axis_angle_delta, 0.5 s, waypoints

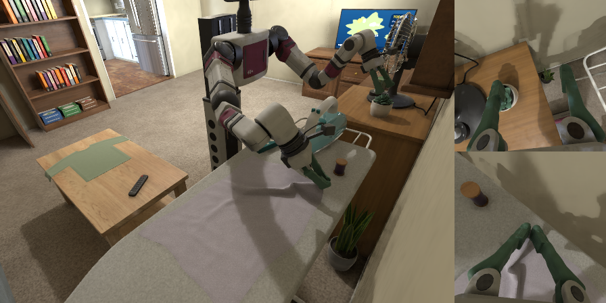R 626 -428 941, 57 26 -78, 42 -91 1, 2. L 606 194 990, 61 -11 -78, -11 -99 5, 100. Camera 764 -923 1367, -56 60 -57, 76 65 -6

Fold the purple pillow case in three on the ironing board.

right position: -0.9 -7.8 5.9; rotation: 0.01 -0.37 -0.93 21.5; gripper: 0.0
left position: -0.1 -0.1 0.1; rotation: 0.70 -0.66 0.28 0.1
